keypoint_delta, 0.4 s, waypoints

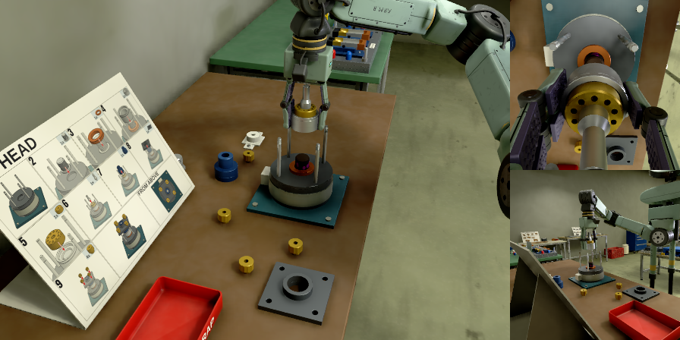R 99 450 877, 0 100 0, 95 0 -31, 54. Base. Camera 643, 0 55 84, 100 1 0

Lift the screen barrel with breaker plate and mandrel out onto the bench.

R515486515509500497489500503 B500500500
